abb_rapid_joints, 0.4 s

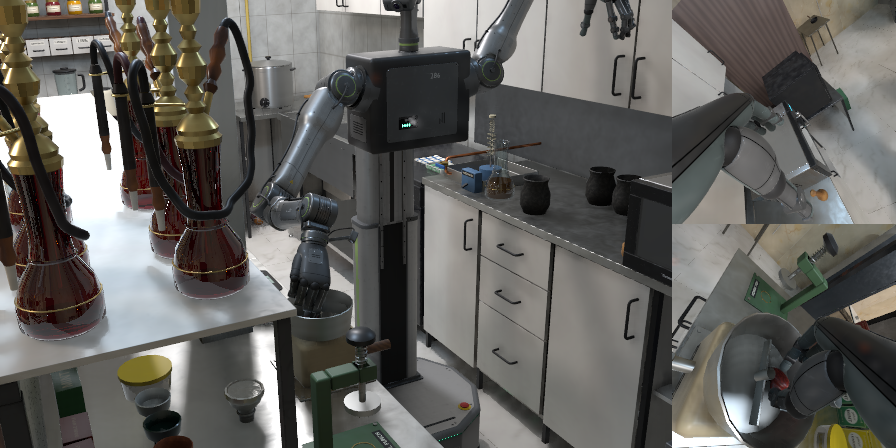R joints 22 43 85 18 -77 15, 670 -625 1034, -9 -26 -96, 95 -30 -1, 17, tips 19 32 148, 18 80 149, 8 54 75, -12 51 67, -26 50 61. L joints 22 143 115 132 -56 25, 444 406 1589, 0 0 -100, -100 0 0, 114, tips 18 13 147, 25 -124 148, 5 -124 149, -15 -125 145, -33 -123 122. Torso joints 922. Camera 2057 -1170 1775, -86 39 -33, 42 91 -3
T_ROB_R: MoveAbsJ [22.4,43.4,85.4,18.2,-77.5,14.6], vmax, fine, tool0;
T_ROB_R: g_MoveTo 16.8;
T_ROB_R: Set_thumb [19.0,32.4,147.6];
T_ROB_R: Set_index [18.4,80.2,148.9];
T_ROB_R: Set_middle [7.9,53.6,74.6];
T_ROB_R: Set_ring [-11.9,50.9,66.9];
T_ROB_R: Set_little [-26.0,49.5,60.7];
T_ROB_L: MoveAbsJ [21.8,143.3,114.7,132.1,-55.9,25.4], vmax, fine, tool0;
T_ROB_L: g_MoveTo 114.2;
T_ROB_L: Set_thumb [17.9,12.6,147.0];
T_ROB_L: Set_index [25.1,-124.1,148.4];
T_ROB_L: Set_middle [4.8,-124.5,149.1];
T_ROB_L: Set_ring [-14.9,-125.3,144.7];
T_ROB_L: Set_little [-33.4,-122.9,122.4];
Set_torso [922.1];

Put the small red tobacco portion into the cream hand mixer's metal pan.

T_ROB_R: MoveAbsJ [22.0,42.9,84.8,17.6,-76.3,14.6], vmax, fine, tool0;
T_ROB_R: g_MoveTo 1.1;
T_ROB_R: Set_thumb [18.0,43.4,144.6];
T_ROB_R: Set_index [19.2,69.4,146.1];
T_ROB_R: Set_middle [7.9,52.9,75.2];
T_ROB_R: Set_ring [-12.0,51.2,66.7];
T_ROB_R: Set_little [-25.2,48.7,61.1];
T_ROB_L: MoveAbsJ [21.6,143.3,114.7,132.2,-55.8,25.3], vmax, fine, tool0;
